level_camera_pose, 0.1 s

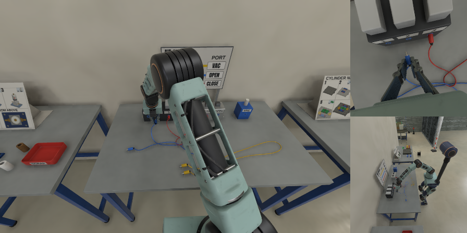R -123 605 608, -3 97 26, 99 0 11, 14. Base. Head -2 43. Camera 686, 0 68 73, 100 0 0
R469651402497597526599500511014 B500500500 E500500

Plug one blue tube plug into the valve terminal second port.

R470654407499597526600500504000 E500501
